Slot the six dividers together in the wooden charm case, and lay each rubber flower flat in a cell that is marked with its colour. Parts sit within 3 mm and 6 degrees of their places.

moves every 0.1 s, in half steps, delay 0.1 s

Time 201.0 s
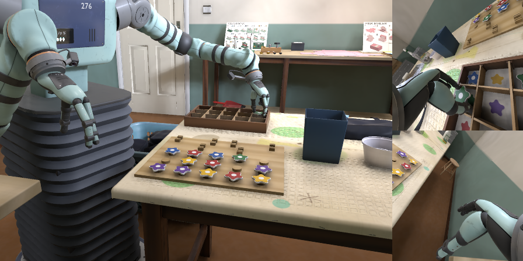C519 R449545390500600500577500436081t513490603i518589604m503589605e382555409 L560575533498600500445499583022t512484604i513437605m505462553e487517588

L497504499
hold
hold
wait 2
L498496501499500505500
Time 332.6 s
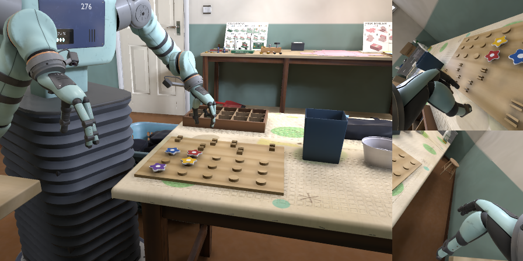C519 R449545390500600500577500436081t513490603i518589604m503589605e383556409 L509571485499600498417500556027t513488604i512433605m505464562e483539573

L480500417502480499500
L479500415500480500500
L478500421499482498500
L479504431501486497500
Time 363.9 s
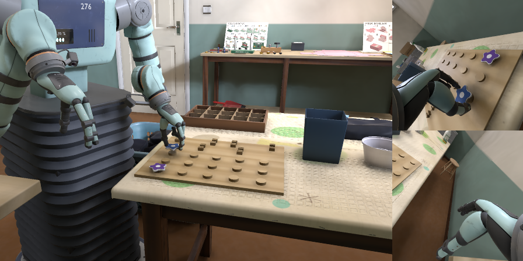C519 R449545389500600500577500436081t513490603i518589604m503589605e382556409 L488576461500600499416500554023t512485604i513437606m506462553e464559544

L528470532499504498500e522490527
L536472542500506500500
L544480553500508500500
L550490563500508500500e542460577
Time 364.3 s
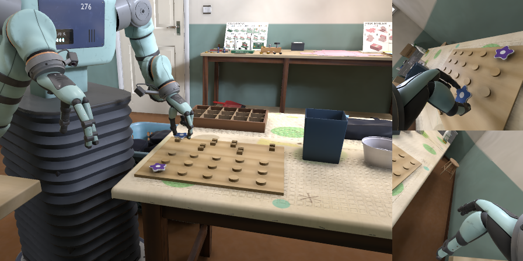C519 R449545389500600500577500436081t513490603i518589604m503589605e383556409 L496571471500600499418501558023t512485604i513437606m506462553e470555554

L551494570500510500500
L552496574500510500500
L547498579502510499500
L539500584501510497500
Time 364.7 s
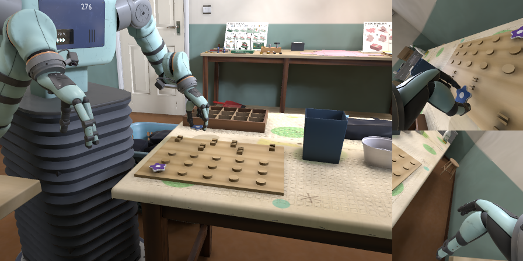C519 R449545390500600500577500436081t513490603i518589604m503589605e383556409 L507571487500600499423500564023t512485604i513437606m506462553e477541574

L532500588499510498500
L526498589500510500500
L518496591500512500500
L508498590499512498500
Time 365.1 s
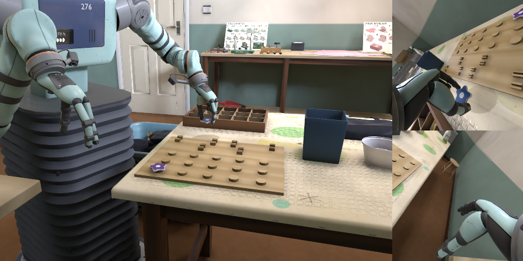C519 R449545390500600500577500436081t513490603i518589604m503589605e383556409 L513571507500600499429501570023t512485604i513437606m506462553e474519594

L499500591499510498500t502491499i500508498
L491500593500510500500
L485500591502510499500
L480500590502508499500
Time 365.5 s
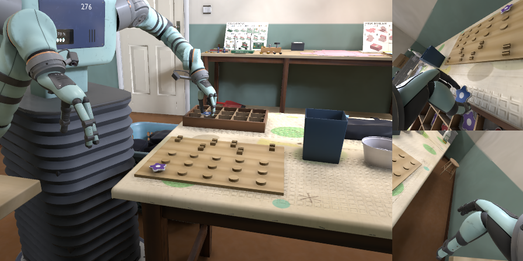C519 R449545390500600500577500436081t513490603i518589604m503589605e383556409 L512571527501600499435501576023t514485604i513437605m506462553e465497604

L476502587500508500500
L476504578500508500500
L478506566500506500500e486446503
L481506552500504500500e462488506
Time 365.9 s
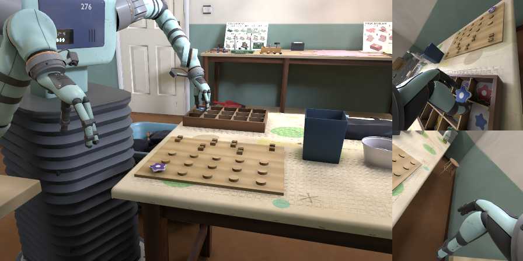C519 R449545390500600500577500436081t513490603i518589604m503589605e382556409 L507572544500600498440502580022t514485604i513438605m506462553e461480606

L486504536500504500500e453514506
L490502522e468514504
Re498498501 L494500510t499492499i501507499e483508503
hold
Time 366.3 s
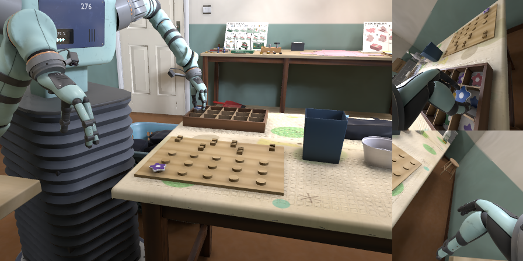C519 R449545390500600500577500436081t513490603i518589604m503589605e382555409 L506574550500600498441502581022t513485604i513438605m506462553e453482608

hold
hold
hold
hold
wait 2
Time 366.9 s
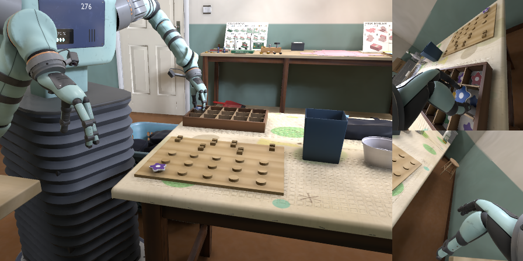C519 R449545390500600500577500436081t513490603i518589604m503589605e383556409 L506574550500600498441501581022t512485604i513437605m506462553e453482608

hold
L496496500
hold
hold
hold
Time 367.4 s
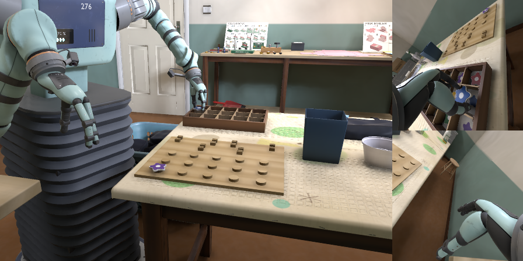C519 R449545390500600500577500436081t513490603i518589604m503589605e383556409 L505574550500600498441501581022t512485604i513437605m506462553e453482608

L498498501500498500500e491510501
L498500504499494503500e482516501
L494498506499492505500e482516501
Re499498498 L493498504499494505500
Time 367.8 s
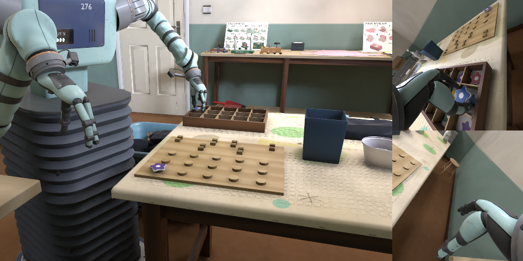C519 R449545390500600500577500436081t513490603i518589604m503589605e382556409 L505574551498600498438501579022t512485604i513437605m506462553e450484608

L495500503499496503500e484516500
L498504501
hold
hold
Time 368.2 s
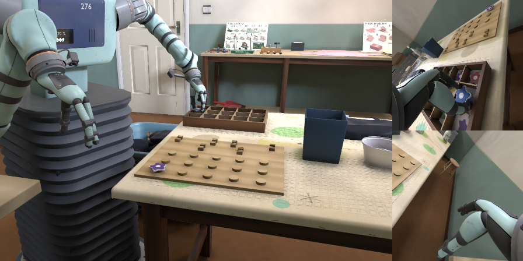C519 R449545390500600500577500436081t513490603i518589604m503589605e383556409 L505575551497600497437500578022t512485604i513437605m506462553e448487608

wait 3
L499498498499500503500e499506498
Re500500500 L498498497496502505500e502506499
hold
hold
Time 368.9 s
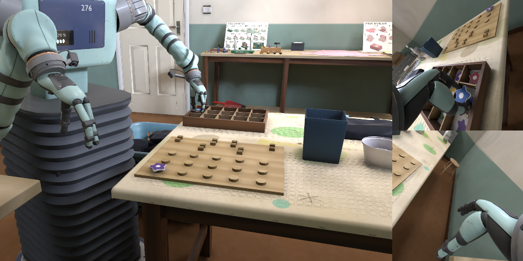C519 R449545389500600500577500436081t513490603i518589604m503589605e383556409 L505575550495600496438500578022t512485604i513437605m506462553e448487608

hold
hold
Lt501491499
hold
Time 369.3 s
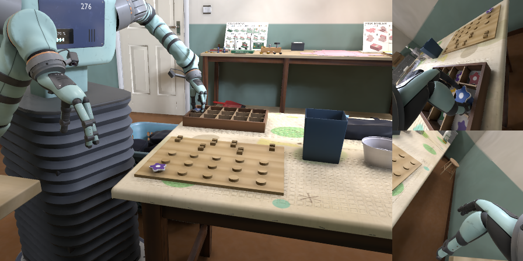C519 R449545390500600500577500436081t513490603i518589604m503589605e383556409 L505575550495600496438500578022t512485604i513437605m506462553e448488608

hold
Lt501494499i500505499
Lt500498500i500502500
Lt500501500i500499500
Lt500502500
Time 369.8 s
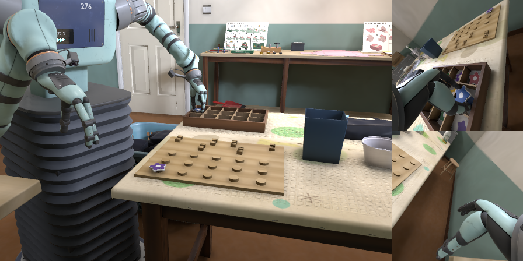C519 R449545390500600500577500436081t513490603i518589604m503589605e383556409 L505575550495600496438500578023t513485605i513436605m506462553e448488608

Lt500502500i500499500
Lt500502500i500498500
Lt500502500
hold
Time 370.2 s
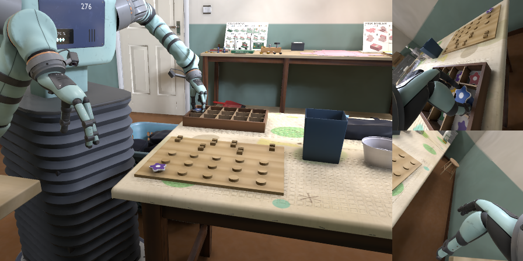C519 R449545390500600500577500436081t513490603i518589604m503589605e383556409 L505575550495600496438500578025t512486605i513434605m506462553e448488608

Lt500503500i501500500
hold
hold
Lt500503500i499500500
Li499500500
Lt500504500
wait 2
L497488499501500502500t501504500e496500500
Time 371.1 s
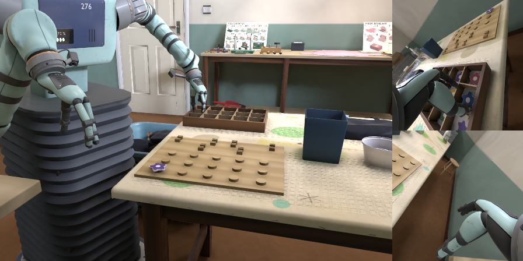C519 R449545390500600500577500436081t513490603i518589604m503589605e383556409 L505575550495600496438500578027t512487604i513434605m506462553e448487608

L497482499
L498478492t500501500m500501502e488504500
L499478482t500498500m500501506
L502486467499502498500m500502506e494532497
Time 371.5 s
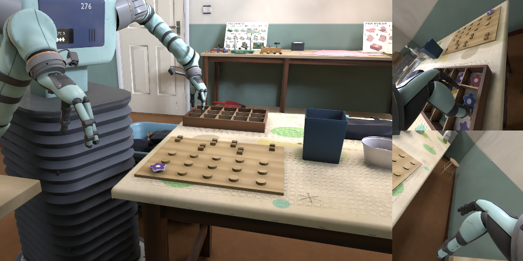C519 R449545390500600500577500436081t513490603i518589604m503589605e382556409 L505572549494600496437499578029t513490604i513434605m506463554e447488608

L504494451m500500505e497556495
Re503502501 L506496439m500500504
L505496433502502499500i500499500
L505496421502504499500
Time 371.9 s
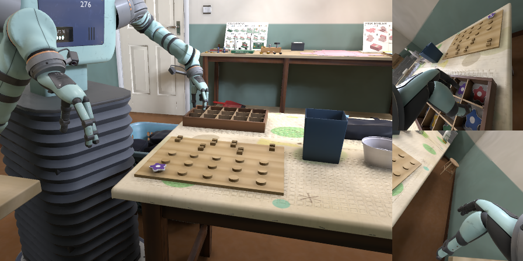C519 R449545390500600500577500436081t513490603i518589604m503589605e383556409 L506571538494600496438499579027t513489604i513434605m506464561e449500606

L507492411499504498500e542574476
L503494408499504498500m500500501
L496494408501504497500
L493496407
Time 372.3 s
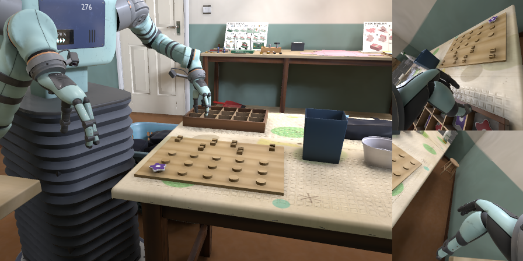C519 R449545390500600500577500436081t513490603i518589604m503589605e383556409 L507571518495600497441500581027t513489604i513433605m506464562e460517599

L492496405500504500500
L490496406500504500500e553574435
L487496408499504498500
L482498409499504498500
